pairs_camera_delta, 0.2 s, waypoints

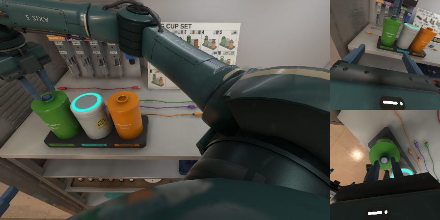R -352 -54 438, 0 70 72, 44 -65 62, 32. L -384 176 319, 1 -58 81, 100 1 -1, 105. Base. Head -48 46. Camera 478, 0 -70 -72

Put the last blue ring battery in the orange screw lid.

R: position x=+0 y=-13 z=-14 rotation rx=+0.1 ry=+0.0 rz=+0.0 | L: position x=+0 y=+0 z=+0 | base forward=+0 left=+0 turn_left=+0.0 | head pan=+0.1 tilt=+0.0
